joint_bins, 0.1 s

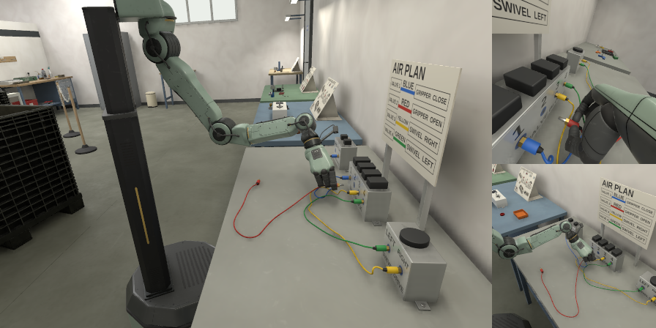R joints 37 29 74 -34 -79 87, 561 -498 844, 29 -16 -94, -47 -88 0, 0, tips 22 42 128, 24 68 130, 8 54 76, -14 52 67. Torso joints 638. Base. Camera -55 -1266 1343, 32 87 -38, 93 -36 -5

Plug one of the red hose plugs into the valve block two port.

128 131 123 128 129 129 0 128 128 128 128 128 128 128 128 128 128 128 128 128 128 128 128
